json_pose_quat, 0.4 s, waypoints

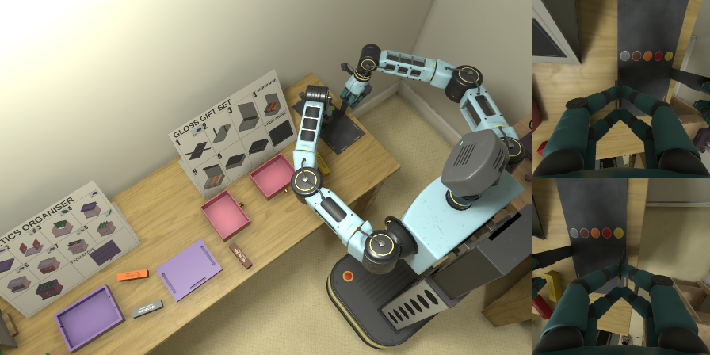R 578 -143 94, -1 19 -98, 6 -98 -19, 0, tips 19 -7 130, 19 4 130, -19 5 130, -19 -5 130. L 570 6 95, 2 -19 -98, 6 -98 19, 0, tips 19 4 130, 19 -7 130, -19 -6 130, -19 4 130. Base. Camera -11 643 1515, 34 -23 -91, -59 -81 -2
{"right": {"position": [0.578, -0.143, 0.094], "rotation": [0.095, -0.995, -0.029, 0.001], "gripper": 0.000, "thumb": [0.019, -0.007, 0.130], "index": [0.019, 0.004, 0.130], "middle": [-0.019, 0.005, 0.130], "ring": [-0.019, -0.005, 0.130]}, "left": {"position": [0.570, 0.006, 0.095], "rotation": [0.096, 0.995, 0.031, 0.005], "gripper": 0.000, "thumb": [0.019, 0.004, 0.130], "index": [0.019, -0.007, 0.130], "middle": [-0.019, -0.006, 0.130], "ring": [-0.019, 0.004, 0.130]}, "base": [0.000, 0.000, 0.000]}

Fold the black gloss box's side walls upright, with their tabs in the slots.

{"right": {"position": [0.542, -0.138, 0.090], "rotation": [0.080, -0.996, -0.034, -0.024], "thumb": [0.019, 0.013, 0.119], "index": [0.019, -0.025, 0.110], "middle": [-0.019, -0.023, 0.110], "ring": [-0.019, 0.023, 0.110]}, "left": {"position": [0.535, -0.004, 0.092], "rotation": [0.077, 0.996, 0.030, 0.030], "thumb": [0.019, -0.015, 0.118], "index": [0.019, 0.022, 0.110], "middle": [-0.019, 0.023, 0.110], "ring": [-0.019, -0.026, 0.109]}}
